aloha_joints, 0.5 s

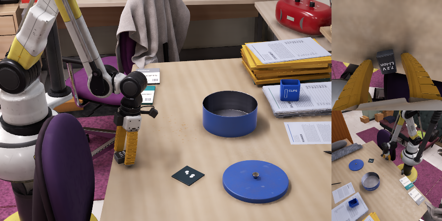R joints -25 31 162 -8 99 -42, 375 119 10, -8 -19 -98, 91 -41 0, 70. Torso joints 5. Camera 1458 -886 1007, -58 65 -49, 76 65 -3
[-0.429, 0.548, 2.821, -0.138, 1.726, -0.734, 0.63, 0.005]

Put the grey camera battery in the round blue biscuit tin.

[-0.429, 0.548, 2.821, -0.138, 1.726, -0.735, 0.20, 0.005]
